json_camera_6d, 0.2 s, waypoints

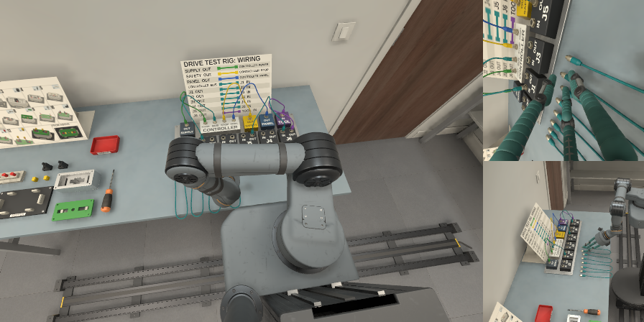R -66 20 970, -5 -28 96, 90 40 17, 31. Base. Head -8 62. Camera 908, 0 -47 -88
{"arm": {"position": [-0.066, 0.020, 0.970], "rotation": [0.435, -0.871, -0.231, 0.899, 0.404, 0.170], "gripper": 0.031}, "base": [0.000, 0.000, 0.000], "head": [-0.141, 1.082]}

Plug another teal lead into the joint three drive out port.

{"arm": {"position": [-0.068, 0.016, 0.981], "rotation": [0.430, -0.875, -0.223, 0.901, 0.399, 0.170], "gripper": 0.031}, "base": [0.000, 0.000, 0.000], "head": [-0.143, 1.082]}
